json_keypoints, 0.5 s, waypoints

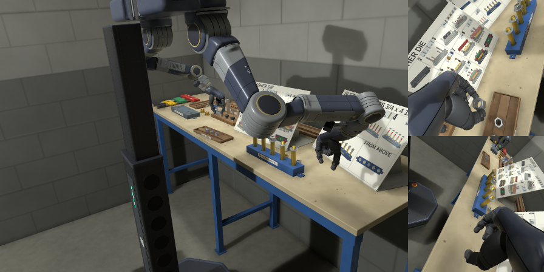R 376 -405 143, 0 -1 -100, 14 99 -1, 23, tips 16 20 124, 15 73 125, 7 43 74, -10 41 66, -22 39 60. L 407 320 157, 0 0 -100, -77 64 0, 10, tips 15 -29 124, 15 -65 125, 7 -44 67, -10 -41 60, -22 -41 55. Base. Camera -357 -979 595, 43 83 -35, 87 -48 -8
{"right": {"points": [376.2, -404.3, 263.2, 373.2, -426.4, 143.3, 379.2, -383.6, 143.1], "thumb": [15.5, 19.9, 124.1], "index": [15.2, 73.0, 125.3], "middle": [6.6, 43.4, 73.7], "ring": [-10.1, 40.6, 66.0], "little": [-21.5, 38.9, 59.6]}, "left": {"points": [407.4, 320.5, 277.2, 395.7, 330.1, 157.2, 419.0, 310.9, 157.2], "thumb": [15.3, -29.5, 124.1], "index": [15.0, -65.1, 125.1], "middle": [6.6, -44.2, 67.1], "ring": [-10.3, -41.5, 60.5], "little": [-21.8, -40.6, 54.7]}, "base": [0.0, 0.0, 0.000]}

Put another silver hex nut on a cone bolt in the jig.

{"right": {"points": [376.1, -404.9, 263.3, 373.2, -426.9, 143.4, 379.2, -384.2, 143.2], "thumb": [15.6, 19.9, 124.1], "index": [15.4, 72.9, 125.3], "middle": [6.6, 43.5, 73.9], "ring": [-10.1, 40.7, 65.9], "little": [-21.3, 38.9, 59.7]}, "left": {"points": [427.5, 118.1, 290.3, 418.3, 121.5, 170.3, 437.2, 115.0, 170.3], "thumb": [15.4, -32.8, 123.4], "index": [15.2, -61.5, 124.2], "middle": [6.5, -44.3, 67.4], "ring": [-10.4, -41.5, 60.6], "little": [-21.4, -40.6, 54.8]}, "base": [-0.1, 0.1, 0.000]}
